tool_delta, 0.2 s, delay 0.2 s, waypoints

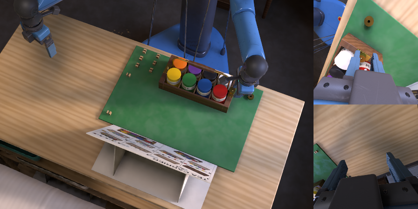R -411 1381 895, 0 100 0, -76 0 65, 94. L 299 1519 782, -10 99 12, -2 11 -99, 28. Base. Camera 1614, 0 90 43, 100 0 0

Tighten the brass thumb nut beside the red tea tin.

R499501500500500500500 L495491514487492504500 B500500500
